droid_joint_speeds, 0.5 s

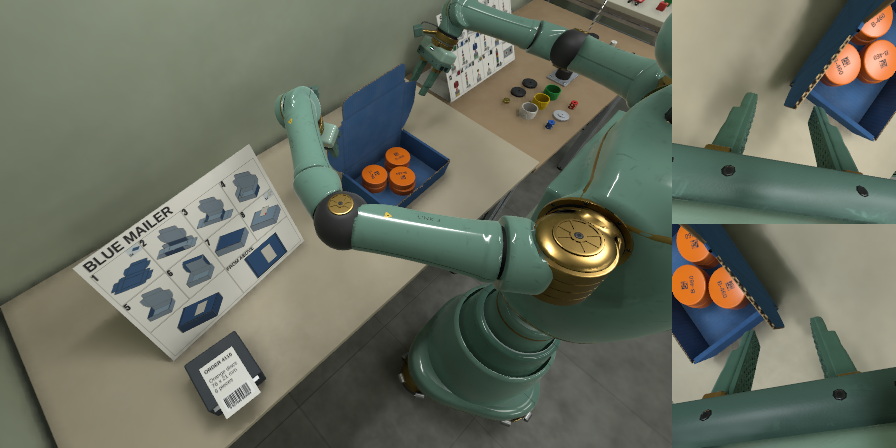R joints 78 34 -63 68 118 -98 -7, 613 -190 189, 10 42 -90, 92 -39 -8, 50. L joints 90 36 -85 68 127 -84 -13, 613 185 188, 10 -42 -90, -92 -40 8, 50. Torso joints 339. Base. Camera 108 635 868, 39 -39 -83, -69 -72 1

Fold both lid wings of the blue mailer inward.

[0.02, 0.08, -0.16, 0.40, -0.23, 0.23, 0.63, 1.00, 0.06, 0.08, -0.13, 0.43, -0.32, 0.27, 0.68, 1.00, 0.000, 0.000, 0.000, 0.000]
